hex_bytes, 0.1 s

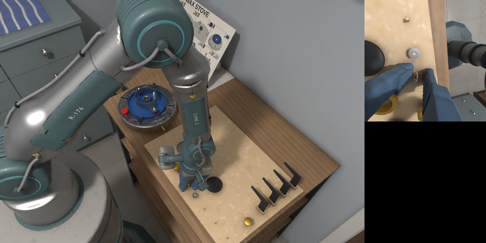R 2 867 419, -15 99 -2, -98 -15 -16, 23. Camera 893, 0 78 62, 100 1 0

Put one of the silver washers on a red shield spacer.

8008047E7800800800BD6
